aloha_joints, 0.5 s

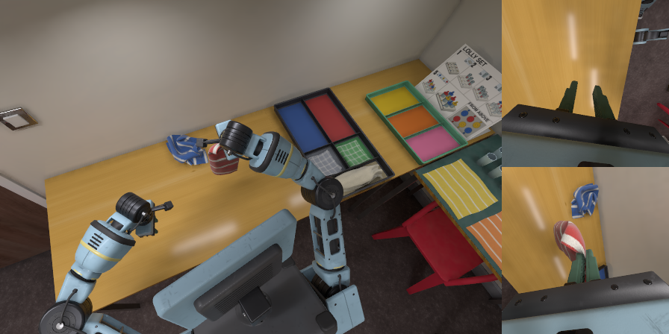R joints 162 15 -88 61 -87 96 -44, 631 -111 1208, 53 -1 -85, 85 0 53, 5. L joints 154 40 -101 95 -66 97 -51, 523 214 1001, 0 0 -100, -97 26 0, 30. Torso joints 294. Base. Camera 172 32 1943, 41 -22 -89, -41 -91 4
[2.695, 0.699, -1.765, 1.655, -1.158, 1.689, -0.894, 0.27, 2.834, 0.262, -1.537, 1.063, -1.515, 1.680, -0.762, 0.05, 0.294, 0.000, 0.000, 0.000]

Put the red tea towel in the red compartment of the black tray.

[2.696, 0.699, -1.765, 1.657, -1.158, 1.689, -0.892, 0.27, 2.834, 0.264, -1.537, 1.066, -1.514, 1.681, -0.761, 0.02, 0.294, 0.023, -0.088, 0.002]
